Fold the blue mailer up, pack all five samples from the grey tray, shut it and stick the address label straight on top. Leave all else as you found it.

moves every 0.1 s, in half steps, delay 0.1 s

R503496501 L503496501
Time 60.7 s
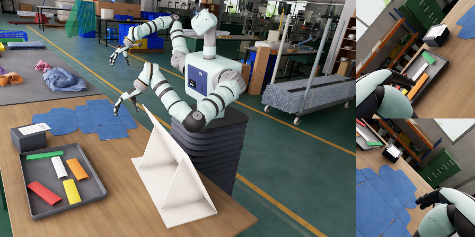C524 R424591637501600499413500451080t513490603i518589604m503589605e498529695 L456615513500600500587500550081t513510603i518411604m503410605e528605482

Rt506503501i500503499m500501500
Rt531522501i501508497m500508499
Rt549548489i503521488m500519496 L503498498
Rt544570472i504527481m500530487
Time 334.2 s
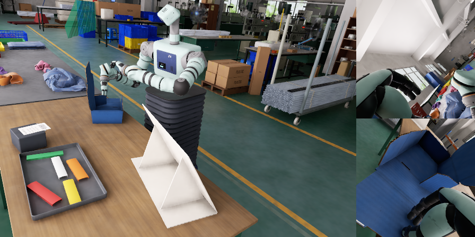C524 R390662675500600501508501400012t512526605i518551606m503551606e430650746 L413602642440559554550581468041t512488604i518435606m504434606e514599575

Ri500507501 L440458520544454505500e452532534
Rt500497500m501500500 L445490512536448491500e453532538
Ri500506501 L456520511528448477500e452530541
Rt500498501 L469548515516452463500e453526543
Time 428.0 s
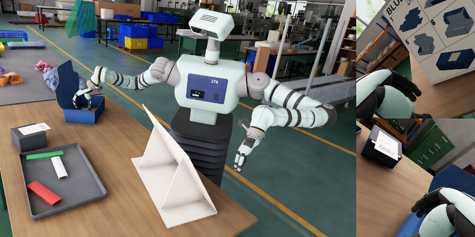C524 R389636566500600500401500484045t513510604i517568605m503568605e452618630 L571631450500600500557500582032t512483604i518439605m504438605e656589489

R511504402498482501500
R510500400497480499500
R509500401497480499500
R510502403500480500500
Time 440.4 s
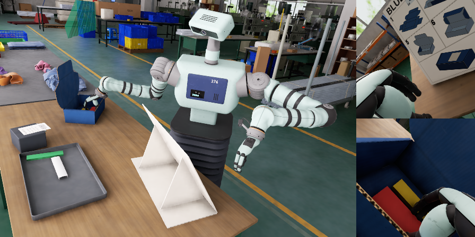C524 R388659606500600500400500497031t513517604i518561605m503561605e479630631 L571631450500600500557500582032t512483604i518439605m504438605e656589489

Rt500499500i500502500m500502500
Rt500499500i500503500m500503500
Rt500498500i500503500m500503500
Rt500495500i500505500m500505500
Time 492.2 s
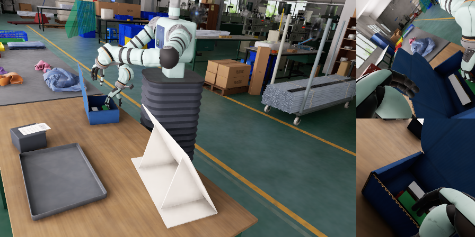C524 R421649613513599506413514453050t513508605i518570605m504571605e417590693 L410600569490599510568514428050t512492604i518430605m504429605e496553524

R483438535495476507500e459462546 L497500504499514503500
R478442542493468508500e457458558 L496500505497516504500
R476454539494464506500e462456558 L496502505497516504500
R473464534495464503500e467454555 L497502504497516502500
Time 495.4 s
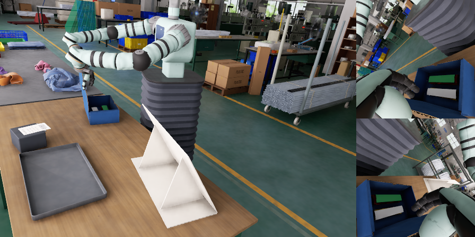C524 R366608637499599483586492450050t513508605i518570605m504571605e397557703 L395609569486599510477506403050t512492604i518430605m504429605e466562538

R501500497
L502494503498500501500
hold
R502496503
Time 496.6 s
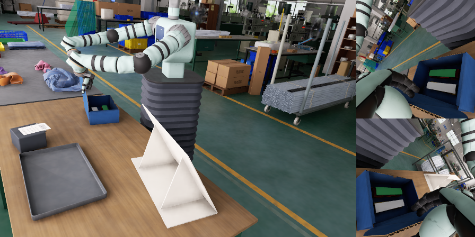C524 R364614633497598482582493444050t513508605i518570605m504571605e399562698 L394615569484598509490507401050t512492604i518430605m504429605e468566538

R509506504495524498500 L507506505505476502500
R508496507495526498500 L507498505506474503500
R510494506495526498500 L508494507505474504500
R512494505495526498500 L508494507505474504500
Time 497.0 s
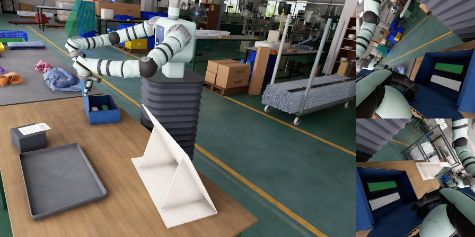C524 R365616633495598480570489429050t513508605i518570605m504571605e400566708 L395617569480598509509511401050t512492604i518430605m504429605e475569536

R511494503494526497500 L508496507506472503500t501500500
R511494503494526497500t501501500 L508496507505472502500e527500487
R511494503495528498500m499499500 L508494509505474502500e525496488
R509494504495528498500 L508494509506474503500
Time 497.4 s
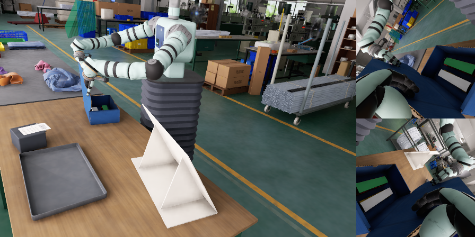C524 R367615634492597478554485417051t512507604i518570605m504571605e401569717 L397616571477597508529515405050t511492604i518430605m504429605e482570533

R510494501494528497500 L508494509506472503500t503499501m499500501
R512494500494528497500t503501500 L508496509504472503500m498500501
R510494501495526498500 L507496508504472503500
R509496500495526498500m498500499 L505494509506472503500t504499500
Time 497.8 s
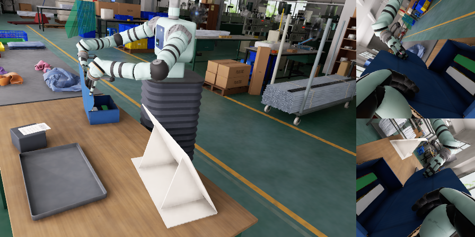C524 R369615634489596476535481408050t511508604i518570605m504570605e403570725 L398616572474596506548519414051t511493605i518430605m504430606e488569530

R511496499495528498500m498501499 L505494509506472503500
R512494498495526498500t504501500e503492521 L506494510504474503500
R511494499495522498500 L505496509504480503500t504500500m499499499
R507494501495514498500 L503496505504486503500
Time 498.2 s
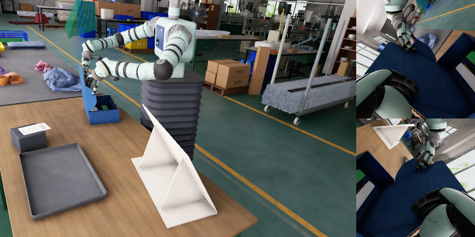C524 R371614633485596475516478404049t512508604i518570605m503569604e404569730 L399615574471596504564523426049t512492605i518430605m503430606e492568529

R505496502497508499500m500502501 L502496503501492502500
hold
Rm500502501
hold
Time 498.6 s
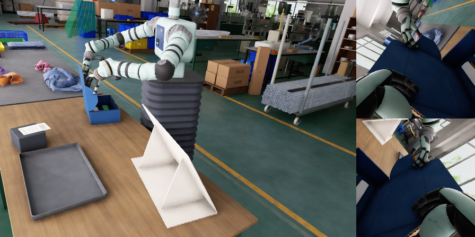C524 R371614633484595475509476403049t513508604i518570605m503570605e404569732 L399615575470595503568524431050t513492605i518430605m503430605e493569529

Lm500498500
hold
Rt503500501m500502500
L502498503
hold
L502496503m499498501
Lt502499500
Rt502500500i500499500m500501500
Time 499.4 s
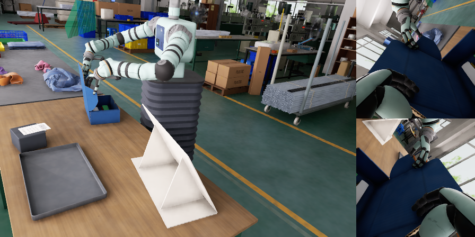C524 R371614633484595475509476403050t513508605i518570605m504570605e404569732 L399615575469595503568524431050t513492605i518430605m503429605e493569529

Rt500504500i499496500m500498500
R504496500500502500500t500509499i499493500m500496500 L502498503500496500500m500498500
R507496501499508498500t500512499i499492500 L502496508503492501500
R508496502497514499500t501510499i500496500 L502496512503488501500t501499500
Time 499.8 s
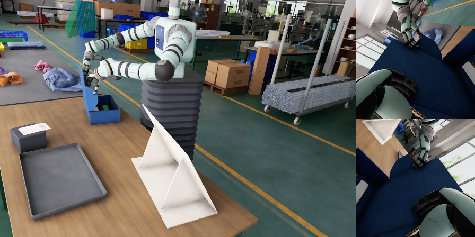C524 R372614633484595475508476403044t512510605i517566605m504568605e404569732 L399615575469595503569525432050t513492605i518430605m503429606e493569529

R511496503497518499500t501505500i500501500m500500499 L503498517503484501500
R515496498498512501500t502501500i500504500m500501500 L504498519501490502500
R517496493500500504500t502499500i500504500m500502500 L504496519494502501500
R515498489503492505500t502502500i500497500m500496500 L503498517493508499500m500500499
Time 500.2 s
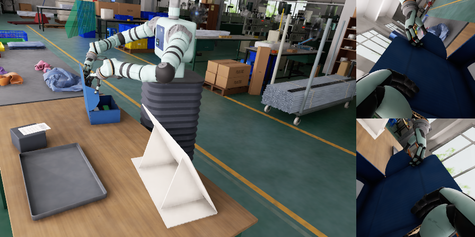C524 R374614633481595475499475403041t511513605i517565605m504567605e405569734 L399615578468595502574526438052t513494604i518430605m503428606e494572530

R511498491505490504500t502498500i500503500m500501500 L501498513496508500500m500501500
R509498495t502496500i500505500m500503500 L500498509496506500500t502496500
R506496499501498502500 Lm500501500
R504496500t503498500 Lt501495500
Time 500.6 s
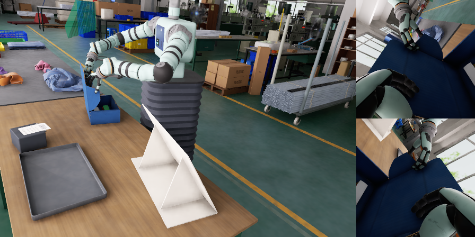C524 R375614632480595477504477403049t511507604i517569605m504569605e404569733 L399615580469595499570523433053t513494604i518430605m503429605e492572530

L502496503
R503498501 Lt501495499
Rt503503500
Lt501495499
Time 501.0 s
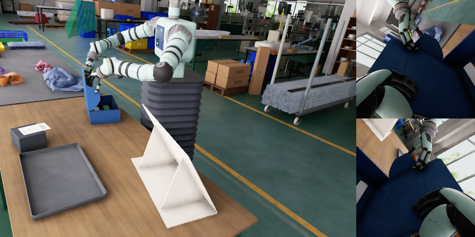C524 R376614632480595477505477403053t512504604i517571605m504570605e404569733 L399615581469595499570523433051t513493604i518430605m503429605e492572530

R504498503500496500500t501502500i500494500m500495500 L504498503500504500500t500499500i500506500m500505500
R506498503503486501500i500489500m500489500 L506498503497514499500t500500501i500512501m500511500
R509500504506478503500i500488500m500488500 L508500507495522498500i500512500m500512500
R510502506506472503500i500488500m500488500 L511502508494528497500i500512500m500512500
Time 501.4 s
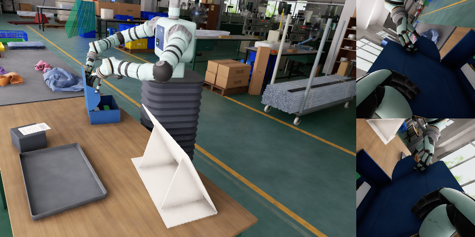C524 R376614632481595477512479403046t512505604i517564605m504564605e404568732 L400615581469595500565521427046t512494604i518437605m503436605e491570530

R513504507506466503500t501509500i500497499m500500499 L513500507494532497500t501494500i500501499m500499499
R515504506506466503500t502526497i500490497m500498498 L513500507492534498500t501480498i500506498m500501499
R512500505506470503500t504540491i500483493m500494497 L510500506494532497500t503466493i500514495m500504497
R511498503504478503500t504540487i500481492m500491496 L508500507496524497500t504458487i499521492m501510497
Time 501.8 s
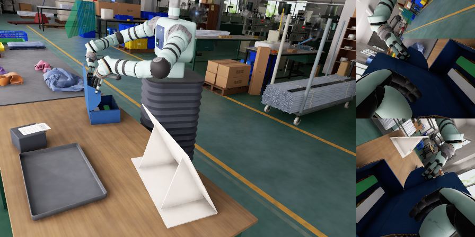C524 R379616633484596478536485408028t512515604i517553604m504558604e403567730 L402616582471596502546516413033t512488604i518445604m503441604e489567529

R509498500501486502500t504534485i499483493m500488497 L506498506497514499500i499516493
Rt503522489i499485494m500487497 Lt503475488i499515494m500513497
R503496501t503520490 Li500517493m500511498
Ri502482492m500492499 Li500520491m500510498
